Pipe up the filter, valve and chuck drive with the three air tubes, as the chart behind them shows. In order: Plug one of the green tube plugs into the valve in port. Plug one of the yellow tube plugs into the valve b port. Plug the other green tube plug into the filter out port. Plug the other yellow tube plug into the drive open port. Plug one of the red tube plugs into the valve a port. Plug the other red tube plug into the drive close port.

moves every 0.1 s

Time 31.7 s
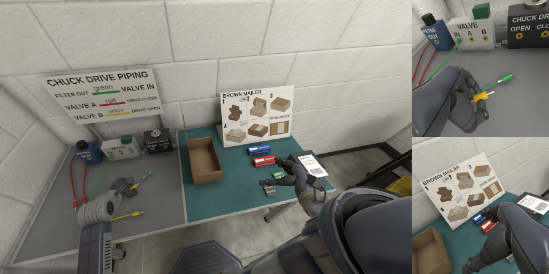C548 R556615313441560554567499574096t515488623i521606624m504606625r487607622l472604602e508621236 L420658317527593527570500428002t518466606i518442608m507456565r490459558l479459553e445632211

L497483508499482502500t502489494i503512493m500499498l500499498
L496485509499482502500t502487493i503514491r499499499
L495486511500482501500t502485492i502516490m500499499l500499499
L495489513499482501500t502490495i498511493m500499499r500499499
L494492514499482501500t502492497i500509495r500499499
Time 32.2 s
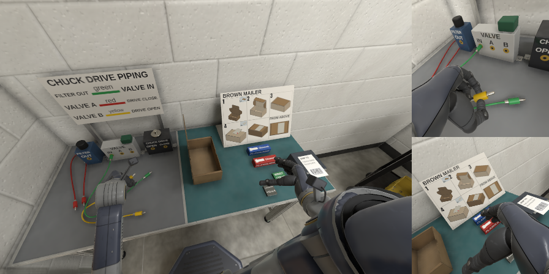C548 R556615313441560554567499574096t515488623i521606624m504606625r487607622l472604602e508621236 L417650323514593533590501456002t517466605i520442608m506455563r490458556l478458551e445634223

L493495515499482501500
L493497515499482501500
L493500516499482501500t502492496
L493502516498482501500
L493503516498482501500
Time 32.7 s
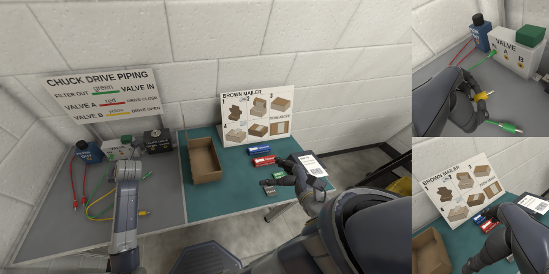C548 R556615313441560554567499574096t515488623i521606624m504606625r487607622l472604602e508621235 L413650332501594533599502490003t518466606i519442608m506455562r490457556l478458551e448634241

L494504516499483501500
L495505516499483501500
L495506516499483501500
L493511521499489500500
L492515525
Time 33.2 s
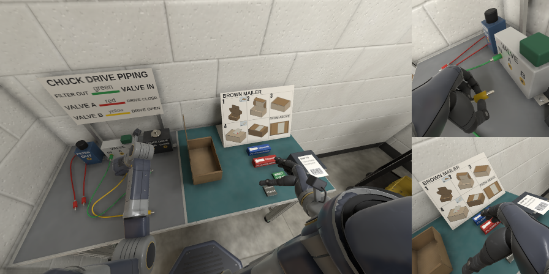C548 R556615313441560554567499574096t515488623i521606624m504606625r487607622l472604602e507621235 L409654342491595530598504519003t518466606i519442608m506455562r490457556l478458551e451630258

L493515522500499500500t502491495
L494512516t501489494i502512493
L497506508t502487493i503513492
Lt501488494r500499500
Lt501490495i502511494
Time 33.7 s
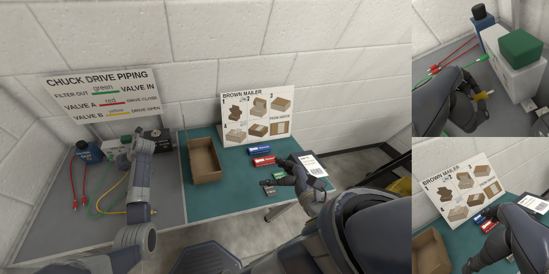C548 R556615313441560554567499574096t515488623i521606624m504606625r487607622l472604602e507621235 L406659350491595529598504520002t518466606i518442608m506455562r490457556l478458551e450627264

Lt501492496i502509495
hold
hold
L499499505498499500500
L497499511496498499500
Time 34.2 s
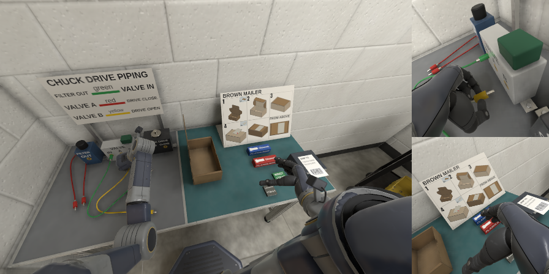C548 R556615313441560554567499574096t515488623i521606624m504606625r487607622l472604602e508621235 L406659351490595528598504520003t518466606i519442608m506455562r490457556l478458551e450627265

L497499515496498499500
L497499515
L497499512
L498499508500499500500
L500498505t501491496
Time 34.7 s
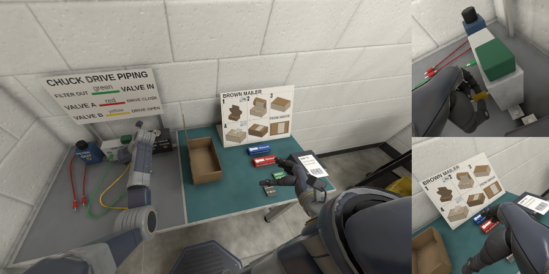C548 R556615313441560554567499574096t515488623i521606624m504606625r487607622l472604602e508621235 L404659358491597524597504523002t518466606i519442608m506455562r490457556l478458551e450621274

Lt502489495i502512494
Lt502487494i502514492
Lt502485492i503515490
Lt503483491i503517489
Lt503482490i501519487
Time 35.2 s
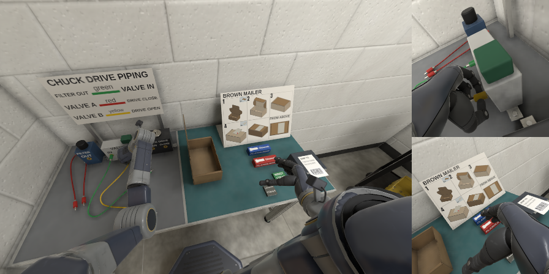C548 R556615313441560554567499574096t515488623i521606624m504606625r487607622l472604602e508621235 L404659358491597524597504523002t518465606i520442608m506455562r490457556l478458551e450621275

Lt503480487i503521485
L501498501t504479486
L501498503
L500498504t504479487i505522484
L500498505
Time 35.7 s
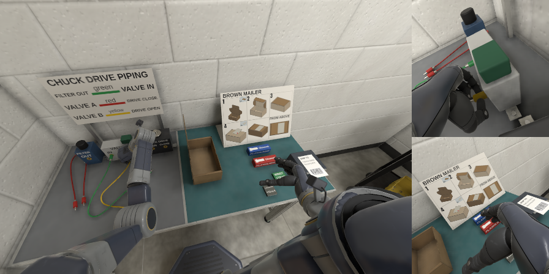C548 R556615313441560554567499574096t515488623i521606624m504606625r487607622l472604602e508621236 L404659359491597524597504523001t518465605i519442608m506455562r490457556l478458551e449620276

L500498506
L500497508
L500497509
L500497510
L499497511
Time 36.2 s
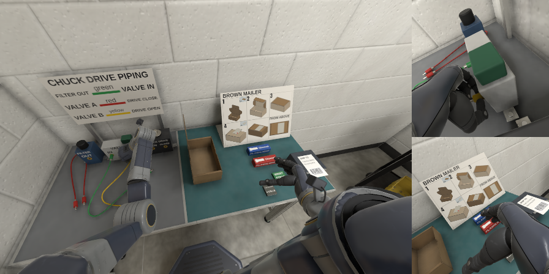C548 R556615313441560554567499574096t515488623i521606624m504606625r487607622l472604602e508621236 L404659361491597524597504523001t517465605i518442608m506455562r490457556l478458551e449619278

L499496510
L499496510
L499496511
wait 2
L499497510t505479487i505522485
L499498509
